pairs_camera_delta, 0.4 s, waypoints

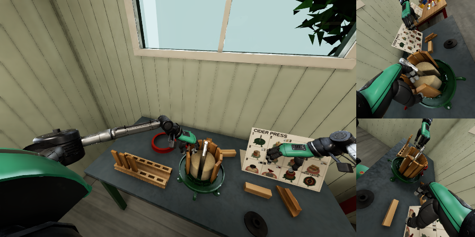R 466 215 554, 0 81 59, -86 -30 41, 65, tips 15 6 124, 21 87 126, 4 87 126, -13 87 122, -27 89 109. L 54 171 625, 2 80 60, -99 11 -12, 36, tips 15 -21 124, 24 -72 125, 6 -72 125, -10 -41 66, -21 -39 60. Base. Camera 770, 0 -81 -58

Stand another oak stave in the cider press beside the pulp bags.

R: position x=+0 y=+0 z=+0 grip=-1 thumb thumb_x=+0 thumb_y=+0 thumb_z=+0 middle middle_x=+0 middle_y=+0 middle_z=+0 ring ring_x=+0 ring_y=+1 ring_z=+0 little little_x=+0 little_y=+0 little_z=+0 | L: position x=-154 y=-13 z=+11 rotation rx=-0.8 ry=-21.7 rz=-15.8 grip=+1 thumb thumb_x=+0 thumb_y=+0 thumb_z=+0 index index_x=+0 index_y=+0 index_z=+0 middle middle_x=+0 middle_y=+0 middle_z=+0 ring ring_x=+0 ring_y=+0 ring_z=+0 little little_x=+0 little_y=+0 little_z=+0
